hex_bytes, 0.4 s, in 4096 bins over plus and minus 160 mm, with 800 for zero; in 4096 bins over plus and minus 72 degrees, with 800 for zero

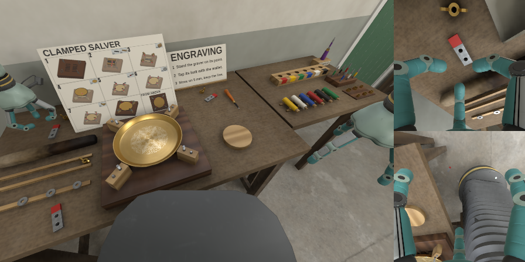R 362 337 216, 0 100 0, -37 0 -93, 142, tips 0 -82 147, 71 40 147, -71 41 147. L -571 422 413, 0 100 -1, 96 1 26, 43, tips 0 30 133, 25 -15 133, -25 -14 133. Base. Head 0 49. Camera 1288, 0 75 66, 100 0 0

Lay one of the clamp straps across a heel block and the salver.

8008008008008008000008008008008008008008008008007FC7FC9BC7F680C811B3E800800800800800800800800800800800800800800
